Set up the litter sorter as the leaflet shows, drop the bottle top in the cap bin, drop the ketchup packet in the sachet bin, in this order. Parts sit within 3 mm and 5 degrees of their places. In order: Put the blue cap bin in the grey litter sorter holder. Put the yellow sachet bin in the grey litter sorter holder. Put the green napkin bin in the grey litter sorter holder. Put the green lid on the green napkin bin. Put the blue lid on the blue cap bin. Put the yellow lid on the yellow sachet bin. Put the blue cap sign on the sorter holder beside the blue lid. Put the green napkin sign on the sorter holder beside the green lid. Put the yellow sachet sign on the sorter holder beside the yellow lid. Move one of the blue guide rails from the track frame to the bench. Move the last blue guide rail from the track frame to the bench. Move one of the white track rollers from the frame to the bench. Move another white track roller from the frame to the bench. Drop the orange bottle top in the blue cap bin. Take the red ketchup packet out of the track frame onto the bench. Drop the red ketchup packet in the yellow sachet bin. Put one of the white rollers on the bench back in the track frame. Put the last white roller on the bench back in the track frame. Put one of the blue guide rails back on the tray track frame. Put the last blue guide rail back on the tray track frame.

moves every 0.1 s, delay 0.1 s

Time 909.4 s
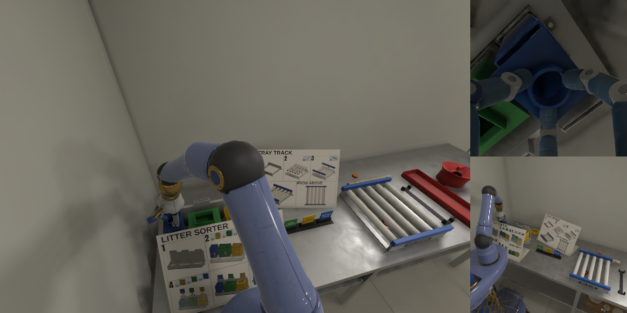C537 R434665364481598506446484582033t500474645i521512645m479512645e496558314

hold
hold
hold
R501502500500499501500
R502504499500498502500
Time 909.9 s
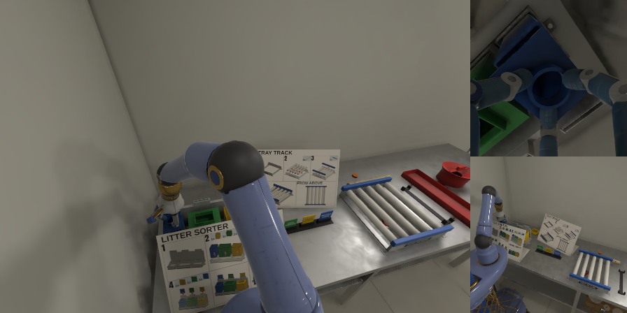C537 R435665364480598506445483582033t500474645i521512645m479512645e497558315

R502505499
R502505499
R501504499
R500503499
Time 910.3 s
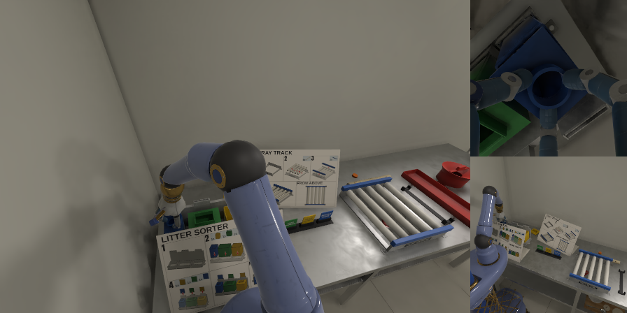C537 R435667364479598506445483582033t500474645i521512645m479512645e497558315

R499501497
R498500496
R498500495
R499501497498500502500
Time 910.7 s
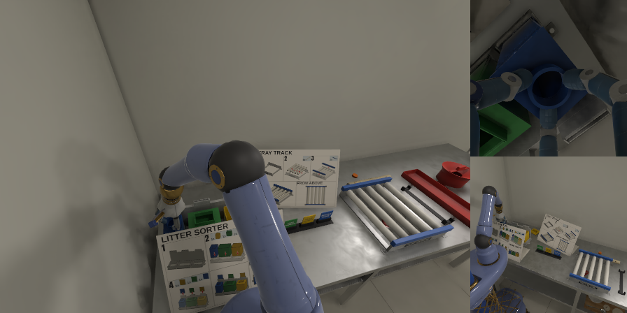C537 R434668362479597506445483582033t500475645i521512645m479512645e497558315

R500502500495500504500
R502503504493500505500
R503503504493500505500
R503503503493500505500
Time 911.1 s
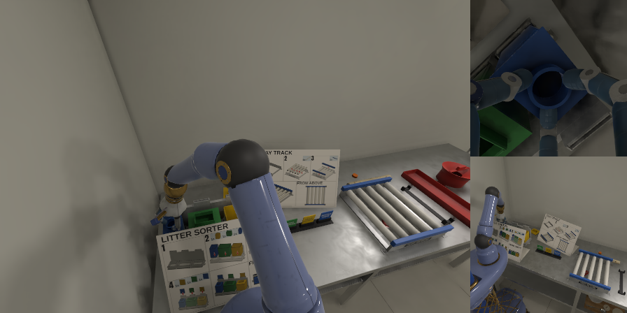C537 R435669363473596498446486583033t500475645i521512645m479512645e501561320

R503503503494500505500
R502504503496500503500
R501503502
R501503501
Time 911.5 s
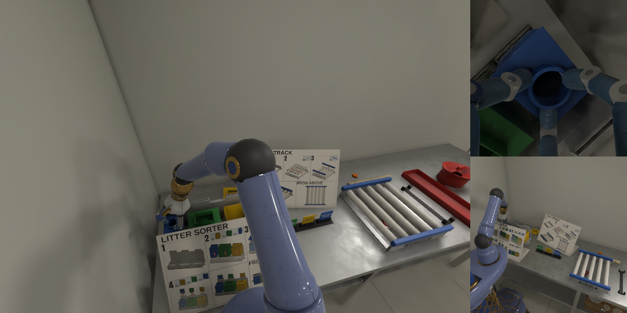C537 R435670364468595492446489584033t500475645i521512645m479512645e503563324

R501503500
R501503500t499512495i488495494
R500503500
hold
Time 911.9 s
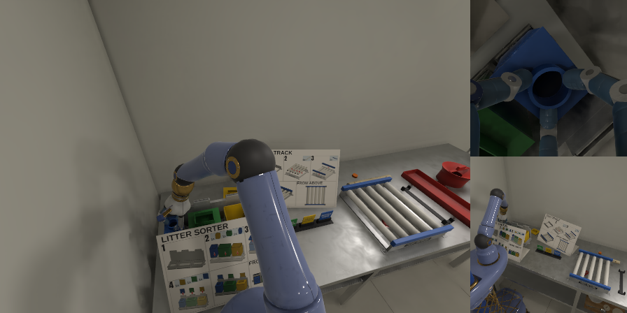C537 R435671364468594492446489584033t500475645i521512645m479512644e503564325

R500500500
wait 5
R499500501
Rt499509497i491497496m511490495
Rt500503499i497499499m504497499
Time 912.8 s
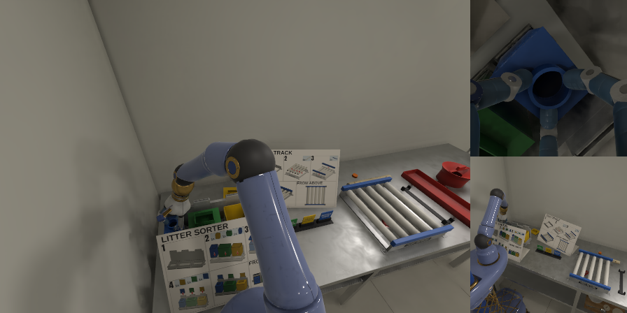C537 R435671364468594492446489584033t500475645i521512645m479512644e503564325

Rt500499500i501500500m499500500
Rt500499500i501501500m499500500
Rt500498500i502501500m498501500
Rt500498500i503502500m498501500
Rt500494500i507504501m495503500
Rt500493500i508505501m492504501
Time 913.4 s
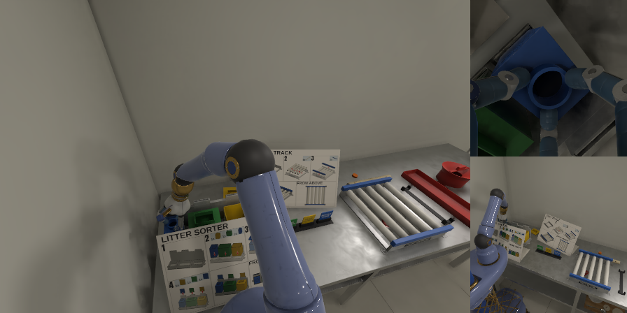C537 R435671364468595492446489584040t500471646i525514645m476514645e503564325

Rt500494501i506504501m490505502
Rm490505502
R500500500m490505503
R499498500m490505502
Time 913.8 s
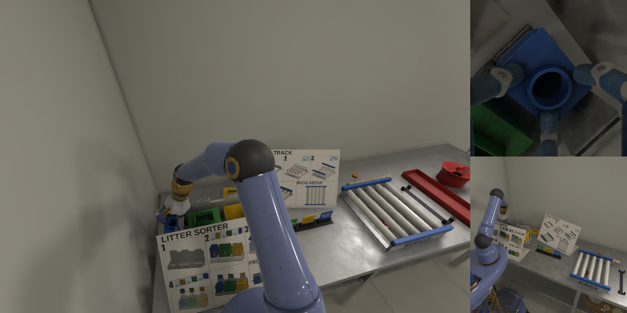C537 R435671364468595492446489584053t500465647i530517646m472517645e503563325

R499495501m490505502
R500487501i501501501
R502479502m500500501
R507475507501501500500m505497500
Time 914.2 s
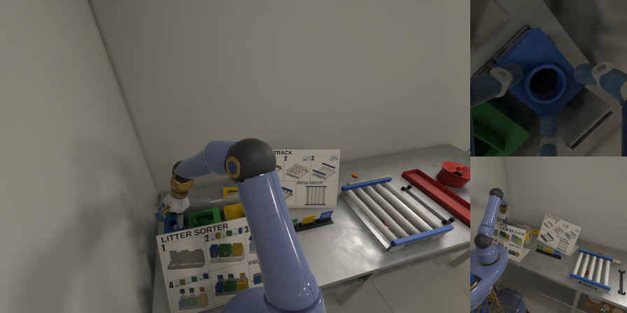C537 R435665364468595492446489584060t500465647i531518647m463522647e504561322

R513476515501503499500t500503500i498498500m503499500
R521479527501506497500t500505500i495497500m506497499
R528485536502509496500t500505500m506497499
R532492539503510496500
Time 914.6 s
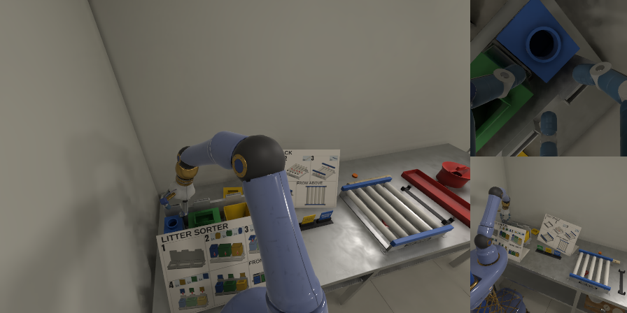C537 R444657375471596497454489588050t500469647i528516647m469518647e507559321

R534498539503509496500m504497500
R534501539503509496500t500501500i498499499m501499500
R534502540503510496500t500505499i493496498m505497499
R534503540502510495500t500499500i499500500m502499500
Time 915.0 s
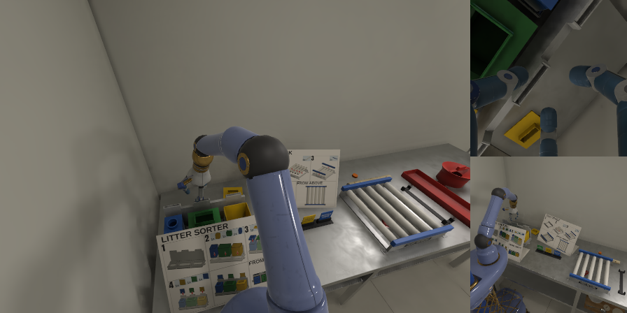C537 R459656393477597505466488593044t500471646i525514646m472516646e510562325

R533505540502510495500t500499500
R531508540502509495500i503502501
R531512539503509495500
R531515538503509496500
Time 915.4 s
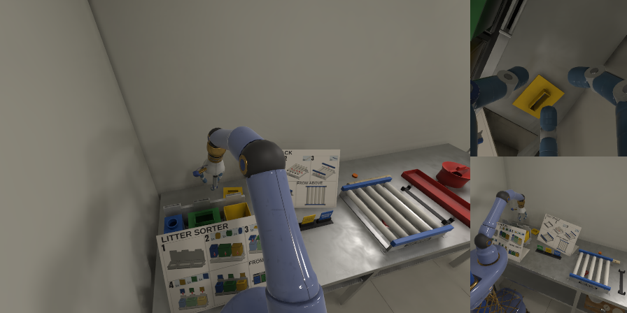C537 R474660410485598509478488597043t500470646i525515647m474515646e510571333

R531518537502509496500
R530523535502509495500
R526530532502508496500
R522536527502507497500
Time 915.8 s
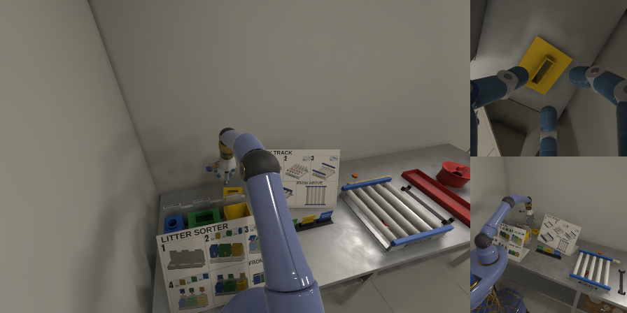C537 R488672427493599513491487599044t500470646i526515647m474515646e511585342

R518540522501505497500
R512540515501503498500
R506536509501502499500
R503527504
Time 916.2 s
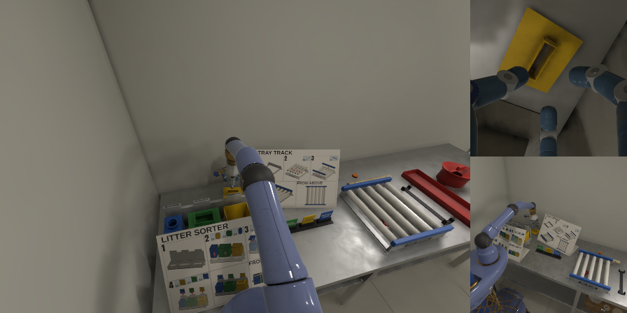C537 R493687432496599513496487599044t500470646i526515647m474515646e511601348

R501518501
R500509500
R500504500501500500500
hold
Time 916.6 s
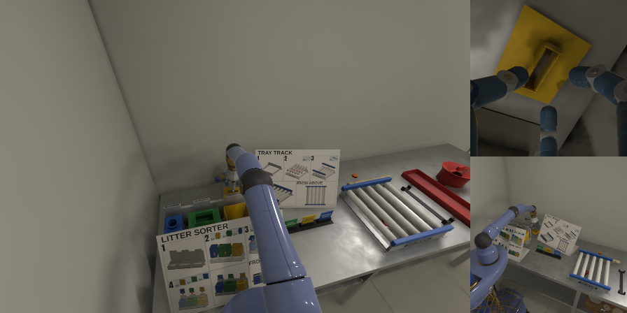C537 R493692433496599514496486599044t500470646i526515647m474515646e511604349

R500500500
hold
hold
R501507500
R502514501500501500500
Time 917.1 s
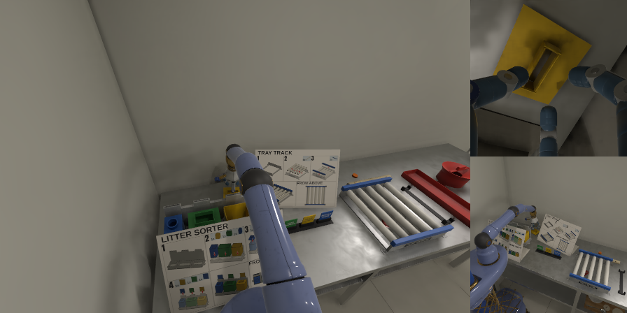C537 R493694433496599514496486599044t500470646i526515647m474515646e511605349

R502516501
R501515500
R500513499
R500511499t500502500i498498500m502499500
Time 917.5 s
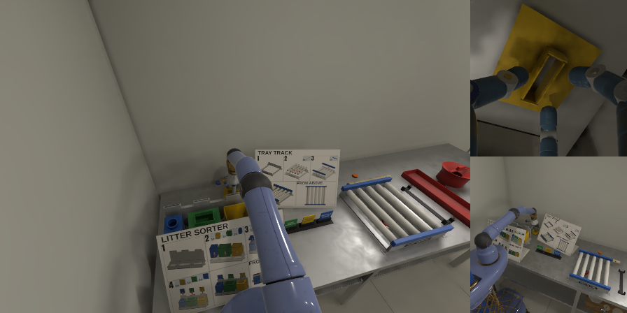C537 R494700433497599514497486599044t500470646i526515647m474515646e511609350

R500507500t500504500i496497500m504498500
R500504500t500504500
Rt500501500i497498499m503498499
Rt500509497i487493494m512493495
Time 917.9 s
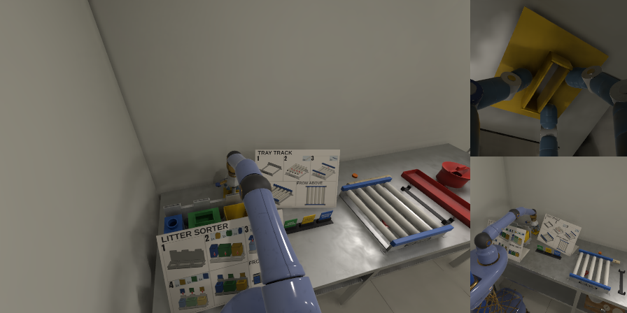C537 R494702433497599514497486599036t500474646i523513647m477514646e511611350

Rt500517493i477486487m523487488
Rt500522489i472483482m528484482
Rt500520490i481486487m520486487
Rt500522489i485486489m513487490
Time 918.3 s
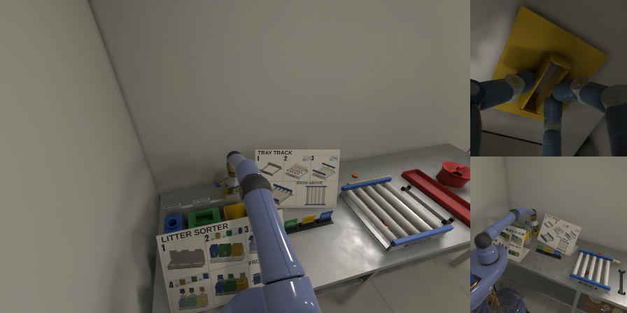C537 R494702433497599514497486599013t500478645i506509640m494509639e511611350

R500498500i487486490m511487492
R500495501
R500491501t500522490i486486489m513487490
R500489500
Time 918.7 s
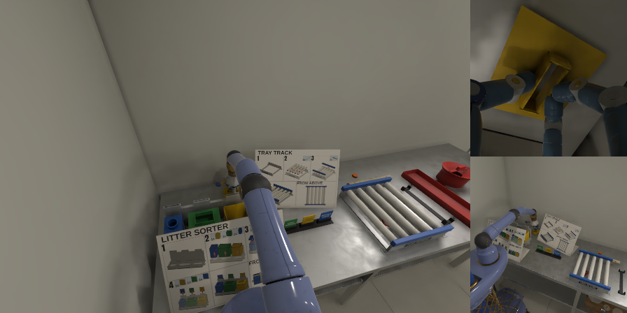C537 R494700433497599514497486599013t500478645i506509641m494509640e511610350

R500488500
R499488500
R499492500
R500497500
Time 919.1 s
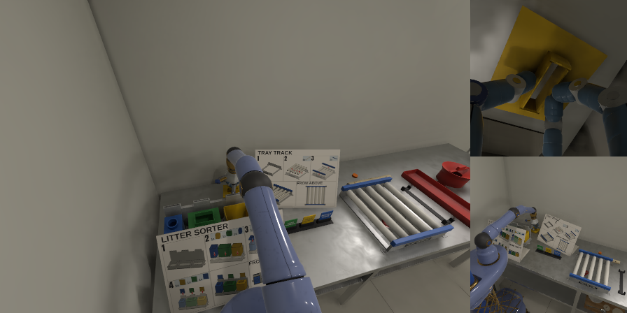C537 R493696433497599514497486599013t500479645i506509641m494509641e511607349

hold
hold
R500490500
R500479499
R500465497
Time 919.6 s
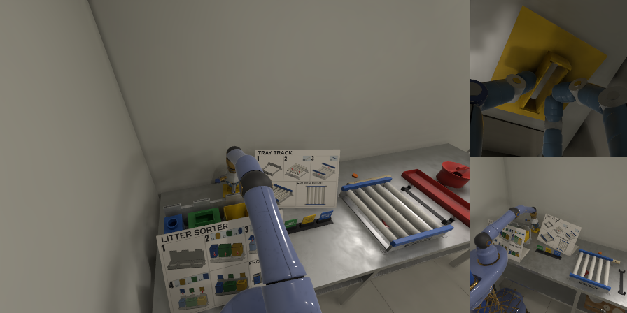C537 R493693433497599514497486599013t500479645i506509641m494509641e511604349

R500455495499499499500
R501450491
R503450487499499499500
R504451480498498499500
